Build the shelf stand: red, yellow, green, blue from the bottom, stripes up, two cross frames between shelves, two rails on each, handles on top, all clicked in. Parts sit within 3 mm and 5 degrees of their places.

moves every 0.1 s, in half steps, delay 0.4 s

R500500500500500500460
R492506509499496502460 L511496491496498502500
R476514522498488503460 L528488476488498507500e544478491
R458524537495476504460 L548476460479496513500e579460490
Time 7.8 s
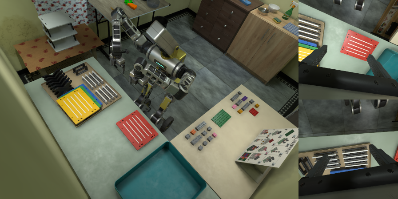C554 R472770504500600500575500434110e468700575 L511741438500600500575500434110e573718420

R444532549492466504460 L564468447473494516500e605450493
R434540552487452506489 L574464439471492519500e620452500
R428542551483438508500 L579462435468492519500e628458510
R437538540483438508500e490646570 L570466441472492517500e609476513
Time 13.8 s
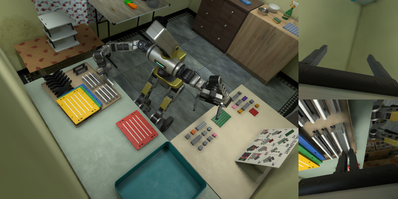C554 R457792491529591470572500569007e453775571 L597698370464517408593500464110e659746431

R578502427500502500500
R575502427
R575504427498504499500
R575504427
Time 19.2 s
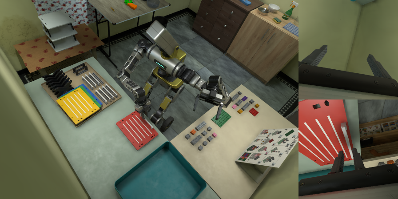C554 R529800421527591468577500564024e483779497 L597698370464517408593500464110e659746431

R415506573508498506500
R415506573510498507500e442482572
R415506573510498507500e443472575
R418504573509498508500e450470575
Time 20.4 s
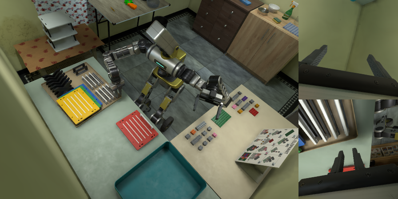C554 R474800469513598485574500567024e450771544 L597698370464517408593500464110e659746431

R416504572509498508500
R418504573508498506500
R418502573507500504500
R417502570506500506500
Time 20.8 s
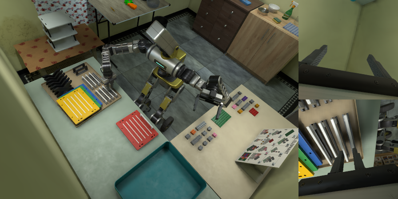C554 R458800482508599491573500569024e448769555 L597698370464517408593500464110e659746431

R419502568
R424504564504498505500
R434504557
R450502543503500502500
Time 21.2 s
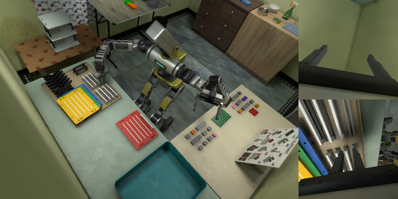C554 R440801498504600496572500569024e449765568 L597698370464517408593500464110e659746431

R468500529
R484500513
R495500504501500503500
hold
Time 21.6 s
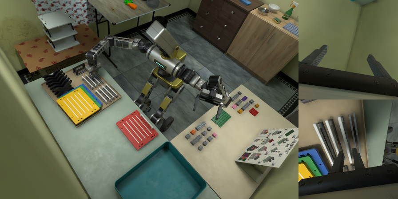C554 R424802511501600499571500570024e450762577 L597698370464517408593500464110e659746431

hold
R506514494
R509526489
R511534488
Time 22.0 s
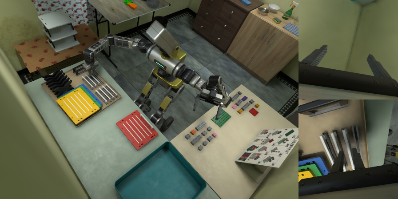C554 R420802515500600500571500570024e451761579 L597698370464517408593500464110e659746431

R512536489
R511534491
R507528493
hold
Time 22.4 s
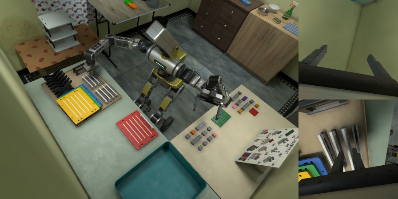C554 R421805514500600500571500570024e451762579 L597698370464517408593500464110e659746431

R501504498
hold
R500500500500500500476
hold
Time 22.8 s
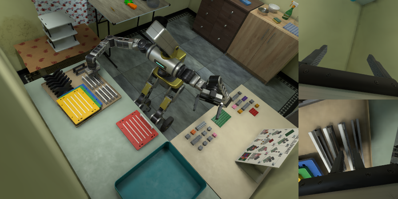C554 R423811512500600500571500570024e451764578 L597698370464517408593500464110e659746431

hold
hold
hold
hold
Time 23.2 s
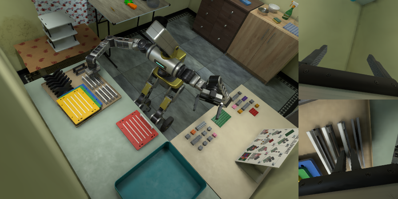C554 R423812512500600500571500570007e451764578 L597698370464517408593500464110e659746431

R500478500
R500452500
R500428500e493476493
R500420500
R500430500
R501452498
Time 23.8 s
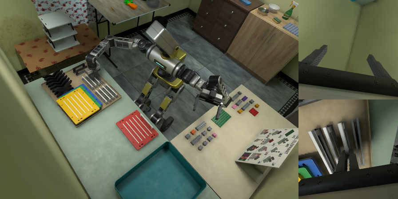C554 R423809512500600500571500570007e451764578 L597698370464517408593500464110e659746431

R500476500
R500492500
hold
hold
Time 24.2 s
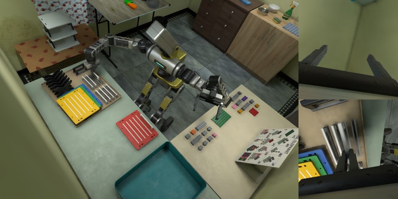C554 R423794512500600500571500570007e450759576 L597698370464517408593500464110e659746431

B500500501
B500500511
B500500528
R501500498 L503500499 B500500546
L504500501 B500500555
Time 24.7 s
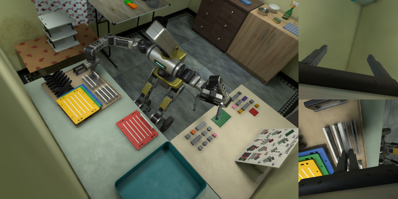C554 R423792512500600500571500570007e449759575 L597698370464517408593500464110e659746431

R499500497500498500500 L504500501 B500500555
B500500545
R500500500 L498500499 B500500527
B502500513
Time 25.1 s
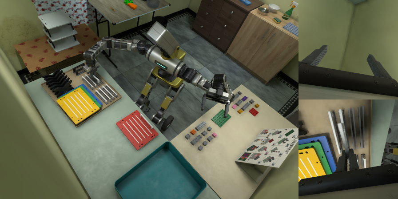C554 R425792498500600500564500577007e446759566 L612698373473517405596500473110e666746437

R499500502 L496500499 B509500516
B520501533
L501502496 B529501550
L502502497 B534502560
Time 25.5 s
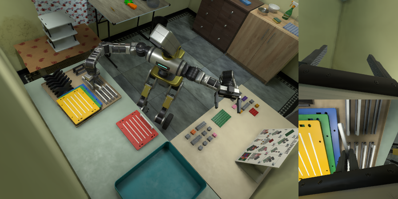C554 R429792481500600500555500584007e442759549 L629698379484517403599500484110e677746451

L502500501 B534502560
B529501552
B521501538
L499498502 B510500519
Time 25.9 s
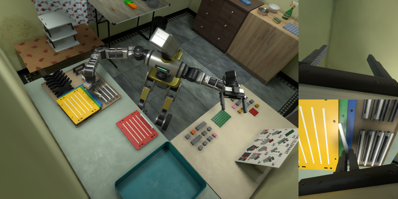C554 R431792458500600500545500589007e437759532 L641698378495517402600500495110e680746454

hold
R499498504 L497498501
hold
R500500500500502500500
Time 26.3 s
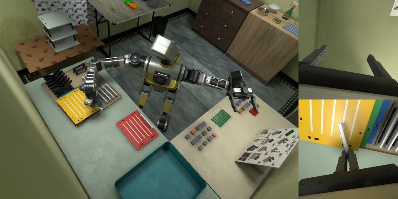C554 R437792429500600500532500595007e433759499 L656698379509517402600500509110e684746461

hold
hold
R521498487500502500500
R543496471500506500500e507502464
